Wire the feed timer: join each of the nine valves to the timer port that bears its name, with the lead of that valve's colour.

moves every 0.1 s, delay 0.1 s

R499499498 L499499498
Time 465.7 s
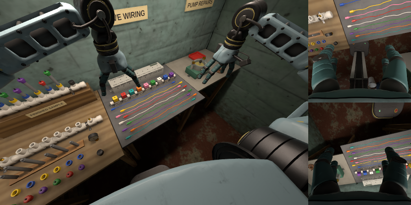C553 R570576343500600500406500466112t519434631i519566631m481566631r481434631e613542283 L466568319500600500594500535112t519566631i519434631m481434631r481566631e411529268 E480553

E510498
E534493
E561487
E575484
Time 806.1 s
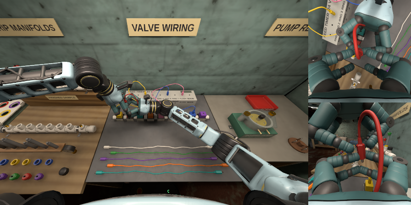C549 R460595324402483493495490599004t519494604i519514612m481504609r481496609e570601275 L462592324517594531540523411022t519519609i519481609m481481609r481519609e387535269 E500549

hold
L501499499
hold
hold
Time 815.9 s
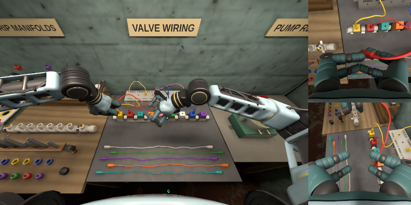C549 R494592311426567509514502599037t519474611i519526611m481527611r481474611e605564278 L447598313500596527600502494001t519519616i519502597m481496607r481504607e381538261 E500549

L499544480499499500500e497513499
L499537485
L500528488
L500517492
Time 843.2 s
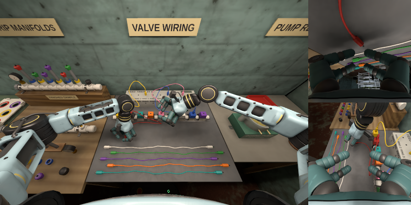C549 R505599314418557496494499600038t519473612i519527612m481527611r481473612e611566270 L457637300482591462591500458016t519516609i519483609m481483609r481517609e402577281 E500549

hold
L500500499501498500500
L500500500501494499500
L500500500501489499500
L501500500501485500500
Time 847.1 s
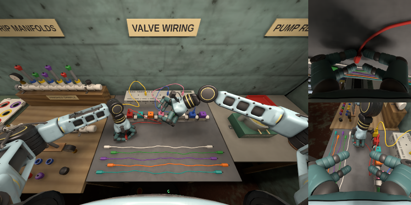C549 R504599314418557496494499600038t519473612i519527612m481527611r481473612e611566271 L459646305513594468593500538008t519512608i519488608m481488609r481512609e395580273 E500549

Lt500496501i500504501m500505500r500495500
Lt500496502m500505500r500495500
Lt500502502i500498502m500505500r500495500
Lm500505500r500495500
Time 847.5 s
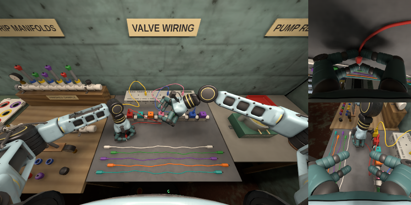C549 R505599314418557496494499600038t519473612i519527612m481527611r481473612e611566271 L459646305513594468593500538002t518509608i519490608m481492610r481507609e395580273 E500549

Lm500506499r500495499
Lm500506499r500494499
Lm500506499r500496499
Lt500498500i500503499m500506496r500494495
Lt500491494i500513490m500516485r500484484
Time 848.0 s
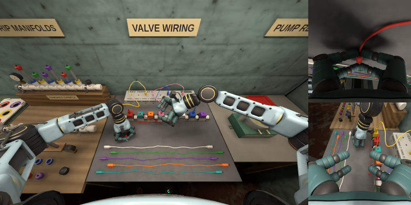C549 R505599314418557496494499600038t519473612i519527612m481527611r481473612e611566271 L459646305513594467593500538003t518510607i519490607m481494610r481506611e395580273 E500549

Lt500486488i500521480m500522473r500477472
Lt500485485i500522476m500524469r500476468
Lt500485486i500522477m500524470r500476470
Lm500523471
hold
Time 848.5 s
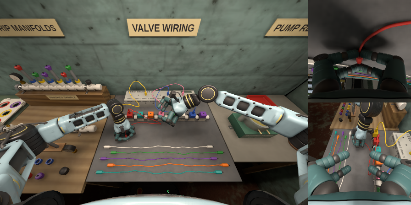C549 R505599314418557496494499600038t519473612i519527612m481527611r481473612e611566271 L459647305513594468593500538001t518508606i519491606m481495609r481504609e395580273 E500549

hold
L500500499
R499499500499500501500 L500495499500500499500e498495502
R498498501499500502500 L500486499
R498497501500500503500 L500477499501501499500t500486488i500521479m500523473r500477473
R497497501500500504500 L501470499502503498500t500488490i500519483m500520478r500479478
R497496501500500505500 L501467500504505496500t500489491i500517485m500519480r500481480
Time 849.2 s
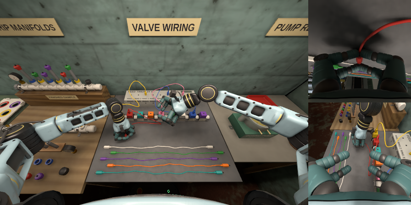C549 R504598314417555495494500600038t519473612i519527612m481527611r481473612e611566270 L459642304514594468593499537001t518508607i519491607m481495609r481504609e394577272 E500549

R496496502500500506500 L501470502507509494500
R496496503500500506500 L502474504510512491500i500518483m500520479r500480479
R495495503500500507500 L502479504512515489500i500517485m500519480r500481480
R494494503500500508500 L503481505513516488500t500488489i500519482m500521477r500479477
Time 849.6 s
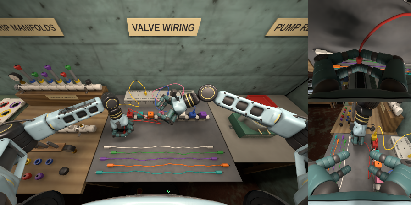C549 R503597315414550495494500600038t519473612i519527612m481527611r481473612e611568271 L460633305518595474596489528001t518508607i519491607m481495609r481505609e390574271 E500549

R494494504499501508500 L503483505514517487500t500486488i500521479m500522474r500477474
R494494504499501509500 L503484505514517487500t500485486i500522476m500524471r500476471
R494494504499500509500 L503484505514517487500
R494494504500500509500 L503484505514517487500r500476470
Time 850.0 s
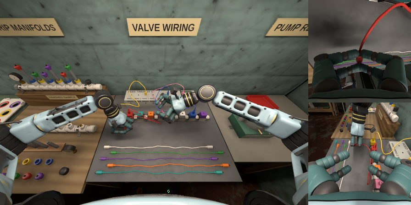C549 R501595317409542495495500600038t519473612i519527612m481527611r481473612e610571271 L461627308527595485596473506001t518508607i519491607m481495609r481504609e386572267 E500549

R493493505500500509500 L503484505514517487500
R493493504500500509500 L503484505514517487500
R493493505499500510500 L502484505514517487500
R494494505500501510500 L502484506514517487500
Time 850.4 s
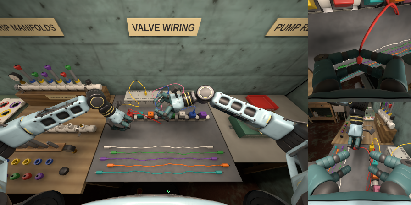C549 R499592319406533495494500600038t519473612i519527612m481527611r481473612e608574271 L462622310539592493590461483001t518508607i519491607m481495609r481504609e383570262 E500549

R494494504500501509500 L503484506514518487500
R494494504500501509500 L503484506514517487500
R494493504499500509500 L503484505514517487500
R493493504499500509500 L502484505514517487500
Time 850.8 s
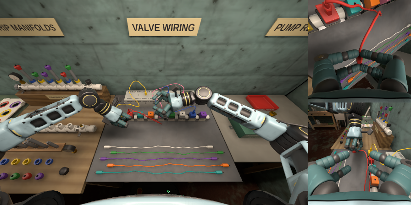C549 R496590320403523495495500600038t519473612i519527612m481527611r481473612e606578271 L463617312551586498579453460001t518508607i519491607m481495609r481504609e381569259 E500549

R493493505499500509500 L502484506514517487500
R493493504500500509500 L502484506514517487500
R493494504500500509500 L503484506514517487500
R493494503500500509500 L503484506514517487500
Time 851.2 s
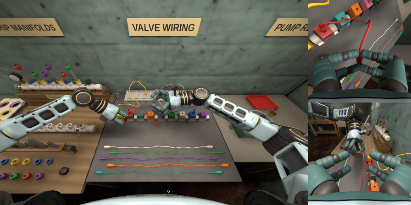C549 R494588322401513495495500600038t519473612i519527612m481527611r481473612e603582271 L464612314562578500562451439001t518508607i519491607m481495609r481504609e379568256 E500549

R492495503500500507500e491508503 L503485506514517487500i500521477m500523472r500477472
R492496503500500506500 L503484506514518487500t500487489i500520481m500521476r500478476
R491496502500500505500 L503484507514518487500t500489490i500518483m500520479r500480479
R490497502500500505500 L504484507514517487500t500489491i500517484m500519480r500481480
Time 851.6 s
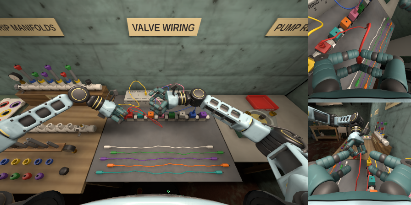C549 R491586324400505494494500600038t519473612i519527612m481527611r481473612e600585272 L465606316573569498541454421001t518508607i519491607m481495609r481504609e380569256 E500549

R490497501e488511502 L504484506514517487500
R489498500500501503500e488512501 L504484506515517487500
R489498499 L503484506515517487500e507507509
R489499499 L504485506514517487500e509508512
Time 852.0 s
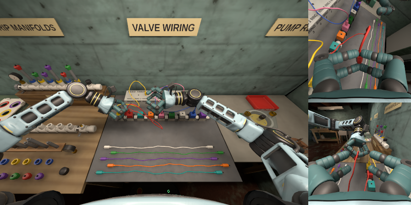C549 R488585324400501495495500600038t519473612i519527612m481527611r481473612e597588273 L467601319581558493519464409001t518508607i519491607m481495609r481505609e381572258 E500549

R489499499 L504484507514517487500
R490500499 L504484507514518487500
R491499499 L504484507514517487500
R493499499 L504485506514517487500
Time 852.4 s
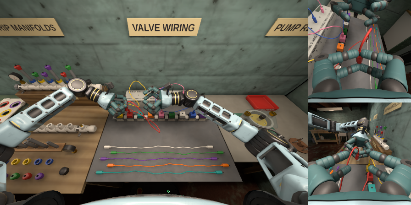C549 R484585324400501495495500600038t519473612i519527612m481527611r481473612e595589274 L468596321587548485496477403001t518508607i519491607m481495609r481505609e385575262 E500549

R494499499 L504485506514516487500
R495499499 L504486505513516488500
R496499499 L503488504510513491500
R497499499 L503491503508510493500
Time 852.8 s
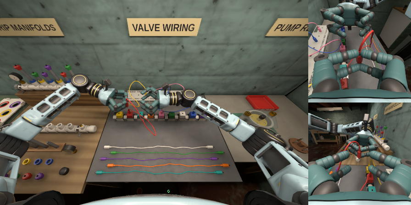C549 R482585324400501495495500600038t519473612i519527612m481527611r481473612e593589275 L469591323589538475476494403001t518508607i519491607m481495609r481505609e390578267 E500549

L502494501
hold
hold
hold
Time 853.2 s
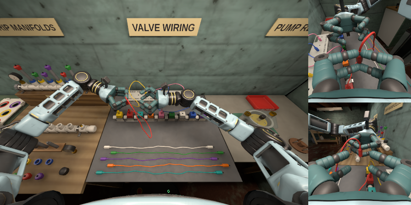C549 R481585324400501495495500600038t519473612i519527612m481527611r481473612e593589275 L469590324589536472469500405001t518508607i519491607m481495609r481505609e391578269 E500549

hold
R494504499500499501500t500505497i500495497m500494497r500506497
R487510499501499502500t500502499i500496499m500496499r500504499
R477517499501500503500t500509495i500485492m500485492r500515492
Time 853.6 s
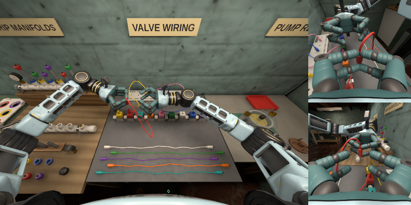C549 R480586324400500495495500600034t519475611i519525611m481525610r481475611e591590275 L469589324589536472469500405001t518508607i519491607m481495609r481505609e391578269 E500549

R470522499502500503500t500502499i500498499m500496499r500504499
R467522498502500503500t500504500i500497500m500498500r500502500
R468518498t500506497i500492497m500493497r500507497
R473513498t500501500i500500501m500500501r500500501
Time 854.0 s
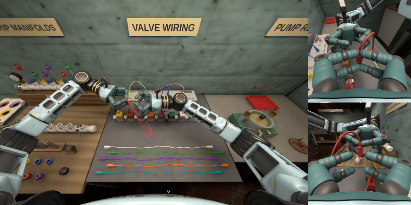C549 R471592324400497494494498600023t519480609i519519609m481518608r481482608e582596276 L469590324589536472469500405001t518508607i519491607m481495609r481505609e391578269 E500549

R478508498t500500501m500502501r500499501
R484505498t500498502r500496502
R490502498m500503501
R495500499
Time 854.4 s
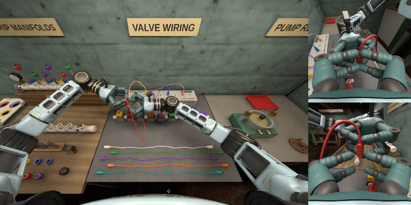C549 R464595324400496494494498600021t519481609i519518608m481518609r481482609e577597277 L469590324589536472469500405001t518508607i519491607m481495609r481505609e391578269 E500549

L502499499t500488489i500519481m500521477r500479477
Ri500502502 Lt500486487i500521479m500522474r500477474
Lt500485485i500522475m500524470r500476470
Ri500503503
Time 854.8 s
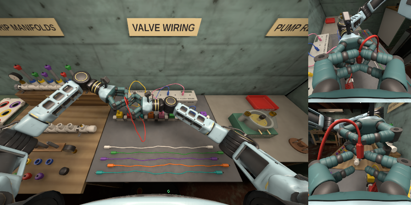C549 R463595324400496494494498600021t519481609i519518607m481519609r481481609e577597277 L469590324589536472470500405001t518508607i519491607m481495609r481505609e391578269 E500549

hold
hold
R499500499i500504504
R498500499
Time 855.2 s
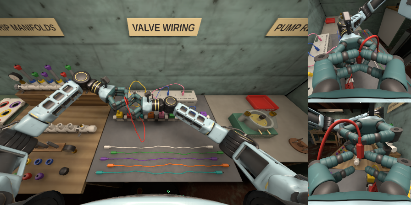C549 R463595324400496494495498600021t519481609i519518607m481519609r481481609e577597277 L469590324589536472470500405000t518508607i519491607m481496609r481504609e391578269 E500549

R497499499501500499500
Ri500505505
hold
hold
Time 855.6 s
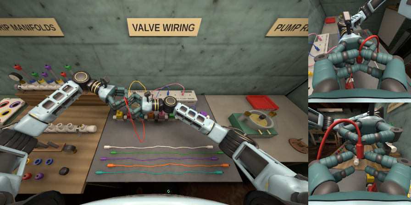C549 R463595324400497495495497600020t519481609i519517607m481519609r481481609e576597277 L468590324589536472470500405000t518508607i519491607m481496609r481504609e391578268 E500549

R497500498500500499500i500506506
hold
R496499499501499498500i500507506
R496499499501499498500i500507507
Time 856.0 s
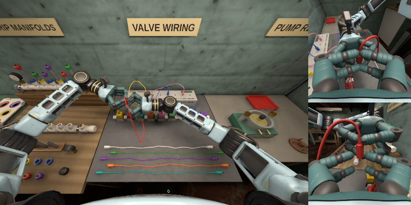C549 R463595324400497495495497600020t519481609i519517607m481519609r481481609e577597277 L468590324589536472470500405000t518508607i519491607m481496609r481504609e391578268 E500549

Ri500508507
hold
Ri500509508
Ri500510508
hold
Ri500511509
Rt500505500i500499504m500495500r500505500
Ri500497502
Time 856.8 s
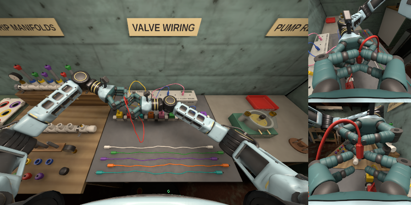C549 R463595325400498495495496600020t519481609i519517608m481519609r481482609e577596278 L468590324589536472470500405000t518508607i519491607m481496609r481504609e391578268 E500549

Rt500505500i500497502
Rt500505500i500497502m500495500r500505500
Rt500500499i500497502m500495500r500505500
Ri500503503
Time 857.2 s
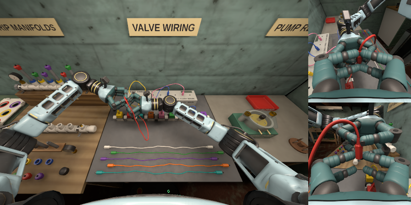C549 R462595325400499495495496600010t519486610i519513606m481513609r481487609e576596278 L468590324589536472470500405000t518508607i519491607m481496609r481504609e391578268 E500549

Rt500499499m500495500r500505500
Rm500495500r500505500
Rm500495500r500505500
Rm500499500r500501500
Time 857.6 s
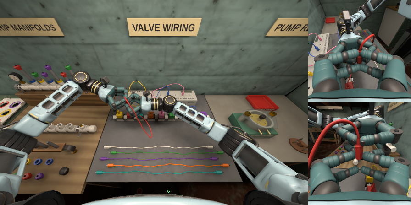C549 R462595325400499495495496600012t519485609i519513605m481508609r481493609e576596278 L468590324589536472470500405000t518508607i519492607m481496609r481504609e391578268 E500549

Rt500508495i500492497m500490492r500510492
Rt500514489i500483488m500482481r500518481
Rt500518483i500478480m500478472r500522472
Rt500516485i500480482m500479475r500521475
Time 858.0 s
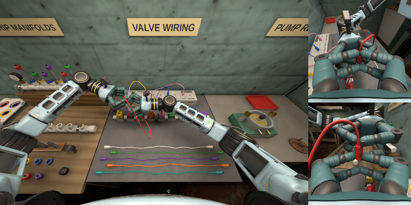C549 R462595325400499495495496600007t519488607i519511604m481505607r481496607e576596278 L469590324589536472470500405000t518508607i519491607m481496609r481504609e391578268 E500549

Rt500516486i500480483
Rm500479477r500520477
hold
hold
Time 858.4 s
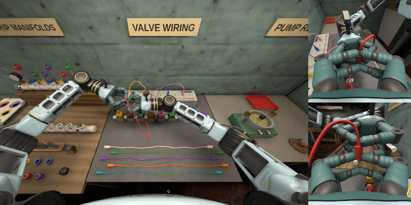C549 R462595325400499495495496600006t519488606i519510603m481505606r481496606e576596278 L469590324589536472469500405000t518508607i519492607m481496609r481504609e391578269 E500549

hold
hold
hold
hold
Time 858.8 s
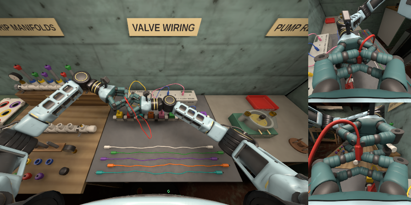C549 R462595325400499494495496600006t519488606i519510603m481505607r481496606e576596278 L469590324589536472469500405000t518508607i519492607m481496609r481504609e391578269 E500549

hold
hold
hold
hold
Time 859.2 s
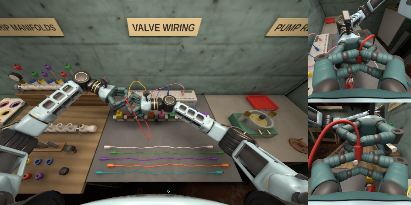C549 R462595325400499494495496600006t519488606i519510603m481505607r481496606e576596278 L469590324589536472469500405000t518508607i519492607m481496609r481504609e391578269 E500549

Lt500486487i500521477m500522474r500477473
Lt500493493i500513487m500513485r500487485
Lt500505500i500498498m500495497r500504497
Lt500511502i500490501m500485500r500514500
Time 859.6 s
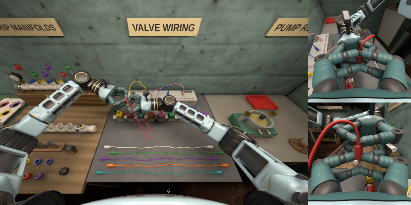C549 R462595325400499494495496600006t519488606i519510603m481505607r481496606e576596278 L469590324589536472469500405001t518508607i519491607m481496608r481505608e391578269 E500549

Lt500512503i500488503
Rt500517485i500482487 Lt500510503m500488503r500512502
Lt500503501i500495502m500491503r500510503
Li500499500m500494502r500508503
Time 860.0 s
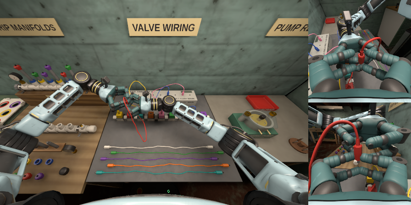C549 R462595324400499494494496600005t519487608i519508602m481505607r481496606e576596278 L469590324589536472469500405023t518521609i519481609m481483608r481516607e391578269 E500549

Lt500498500m500495502
Lm500496502r500499500
hold
hold
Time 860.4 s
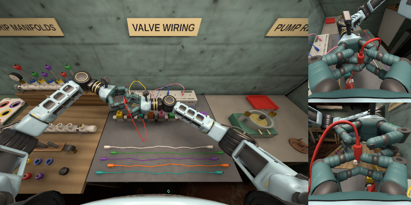C549 R462595324400499495495496600005t519487608i519508602m481505607r481496606e576596278 L469590324589536472470500405022t518519609i519481609m481480609r481521610e391578269 E500549

hold
hold
hold
L502499499m500498502
